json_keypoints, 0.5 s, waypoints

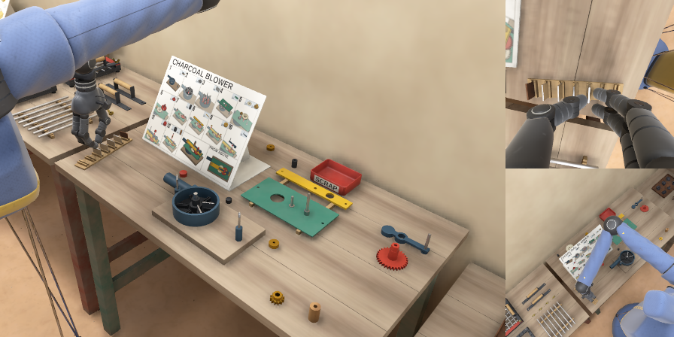R 457 251 67, 0 0 -100, -95 -33 1, 8, tips 0 -16 177, 15 15 178, -15 14 178. Base. Camera -59 -1086 889, 55 62 -56, 76 -65 4
{"arm": {"points": [457.3, 251.4, 186.6, 469.7, 255.3, 66.5, 443.7, 246.4, 66.6], "thumb": [0.0, -15.5, 177.0], "index": [15.2, 14.7, 178.1], "middle": [-15.2, 14.4, 178.3]}, "base": [0.0, 0.0, 0.000]}

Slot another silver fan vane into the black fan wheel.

{"arm": {"points": [456.5, 250.5, 162.0, 469.6, 255.2, 42.0, 443.0, 246.1, 42.0], "thumb": [0.0, -15.6, 177.0], "index": [15.2, 15.0, 178.1], "middle": [-15.2, 14.0, 178.3]}}
